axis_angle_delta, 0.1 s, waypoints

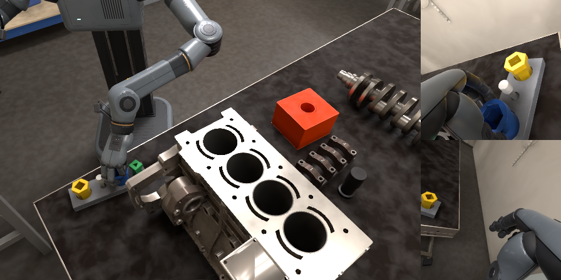R 543 -251 947, 0 0 -100, 100 0 0, 96, tips 17 -13 122, 29 106 123, 6 107 125, -18 107 121. L 667 69 772, 0 1 -100, -95 32 0, 50, tips 17 -13 124, 27 -80 125, 6 -80 125, -13 -40 64. Camera 1214 274 1568, -63 8 -77, 10 100 3

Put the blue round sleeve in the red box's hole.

right position: 0.0 0.0 0.0
left position: 0.0 0.0 1.4; rotation: 0.73 0.67 0.10 0.3; gripper: 3.6; thumb: 0.2 -2.5 -0.5; index: -0.1 1.4 -0.2; middle: 0.0 1.2 -0.3; ring: 0.0 0.0 -0.2
